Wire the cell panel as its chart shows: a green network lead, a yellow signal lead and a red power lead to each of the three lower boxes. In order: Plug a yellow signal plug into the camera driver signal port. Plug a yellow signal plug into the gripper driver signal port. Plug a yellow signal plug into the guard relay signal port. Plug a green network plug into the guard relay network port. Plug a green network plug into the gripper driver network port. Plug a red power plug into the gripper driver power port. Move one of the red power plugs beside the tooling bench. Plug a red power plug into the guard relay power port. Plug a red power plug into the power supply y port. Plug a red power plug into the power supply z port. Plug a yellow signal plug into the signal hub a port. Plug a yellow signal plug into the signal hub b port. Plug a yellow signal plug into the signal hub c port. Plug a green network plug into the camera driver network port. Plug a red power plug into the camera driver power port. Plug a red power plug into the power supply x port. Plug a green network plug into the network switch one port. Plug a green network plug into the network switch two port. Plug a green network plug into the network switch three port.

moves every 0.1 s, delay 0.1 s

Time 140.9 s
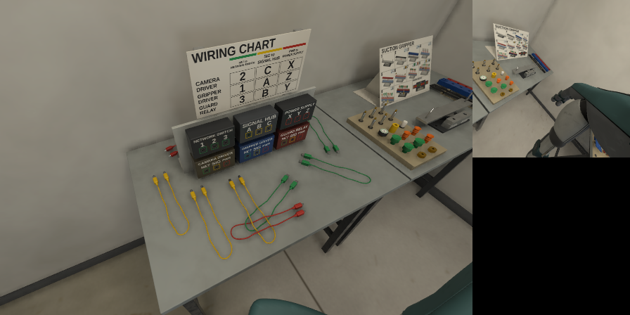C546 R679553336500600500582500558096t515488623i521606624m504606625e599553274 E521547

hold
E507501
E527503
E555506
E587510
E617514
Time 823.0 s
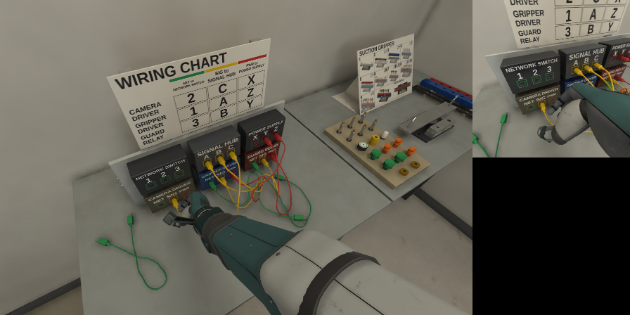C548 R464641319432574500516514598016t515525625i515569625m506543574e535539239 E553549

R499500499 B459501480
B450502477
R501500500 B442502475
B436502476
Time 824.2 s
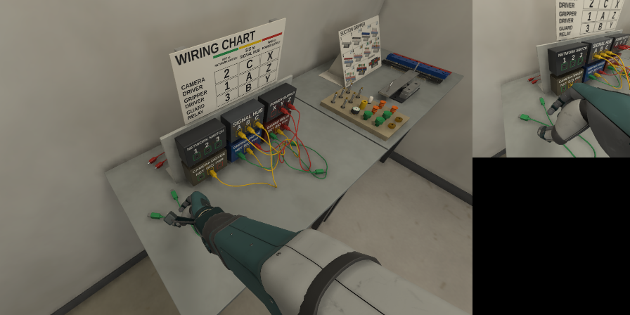C548 R464641319433574501516514598016t515525625i515569625m506543574e537539241 E553549

B464501490
B475501493
B485501496
hold
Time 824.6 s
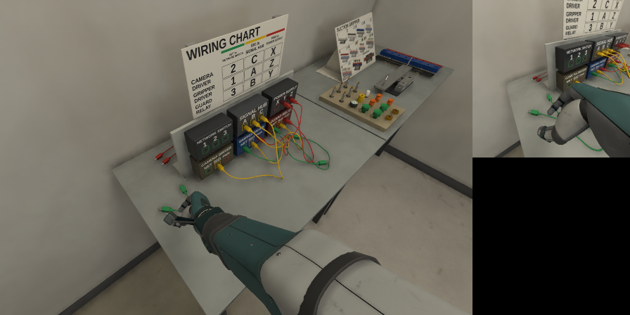C548 R464641319433574501516514598016t515525625i515569625m506543574e536539239 E553549

hold
R500500500
hold
hold
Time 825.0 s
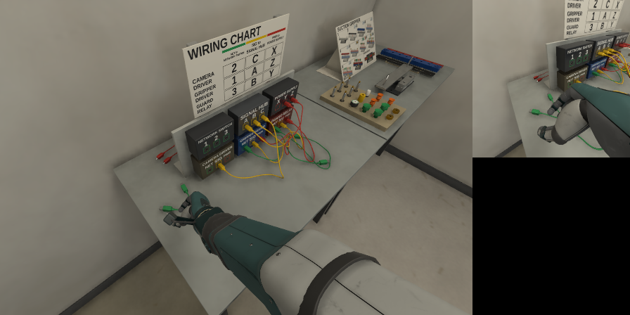C548 R464641319433574501516514598016t515525625i515569625m506543574e535539239 E553549

hold
R499502503501500500500 B500500500
R497504506
R495508510502499500500
R494511513503498499500
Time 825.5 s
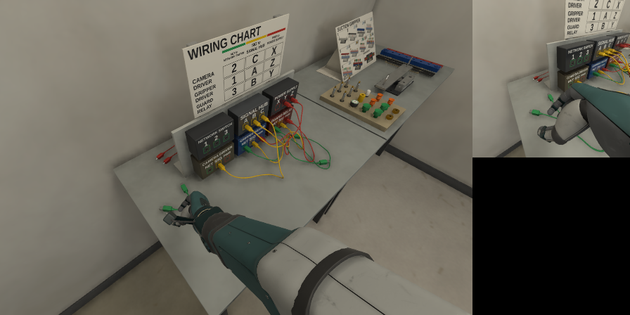C548 R463641320433574501516513598016t515525625i515569625m506543574e534539240 E553549

R492514517504498499500
R489515519504498500500
R488517518504498500500
R488517516504498500500
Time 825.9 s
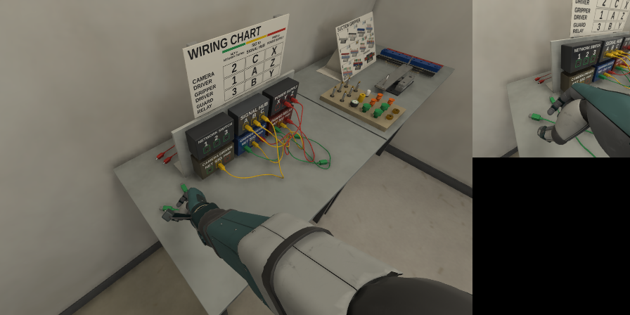C548 R460647327433575503514509599016t515525625i515569625m506543574e529543247 E553549

R489517515503498500500
R488518515503498500500
R487518515
R487518514502498500500
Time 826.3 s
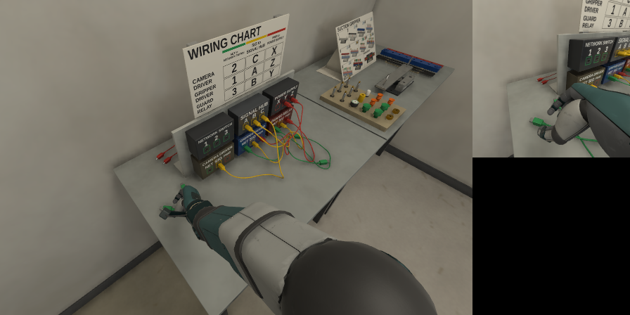C548 R454654333434575504511504599016t515525625i515569625m506543574e523550255 E553549

R489518513502498499500
R490519512
R491519510501499500500
R491517507501499500500
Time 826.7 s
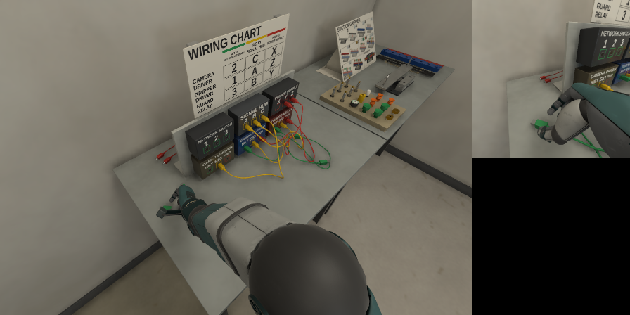C548 R449662339434575504508502600016t515525625i515569625m506543574e518557262 E553549

R493513504501499500500
R495508503
R498504502
hold
